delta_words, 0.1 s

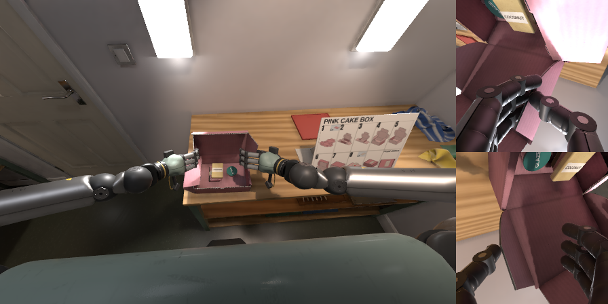R 95 513 360, -53 51 68, -85 -31 -42, 74, tips 0 -48 145, 23 44 147, 0 44 146, -23 44 147. L -140 518 355, 52 49 70, -85 35 39, 0, tips 0 5 142, 23 2 143, 0 -10 147, -23 -9 147. Base. Head -4 54. Camera 1502, 0 81 59, 100 0 0

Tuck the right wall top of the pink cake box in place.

R right 11 up 9 near 15 tipaway 1 ccw 6 tipright 6 open 1t500499500i500500500m500500500r500500500 L right 0 tipaway 0t500497499i500500500m500511495r500510495 B500500500
